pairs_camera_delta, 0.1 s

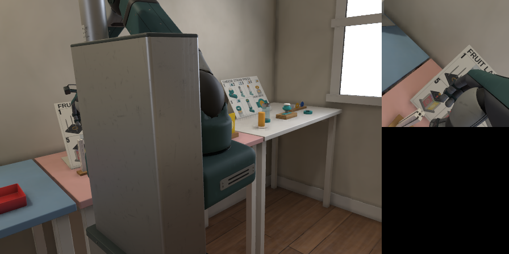R -427 -13 1116, 5 97 24, -66 -15 74, 34, tips 15 22 125, 21 72 126, 4 72 126. Base. Camera 437, -4 -97 -24

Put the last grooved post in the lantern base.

position x=+1 y=+0 z=+1 rotation rx=+0.0 ry=+0.0 rz=+0.0 thumb thumb_x=+0 thumb_y=+0 thumb_z=+0 middle middle_x=+0 middle_y=+0 middle_z=+0 | base forward=-14 left=+0 turn_left=+0.0
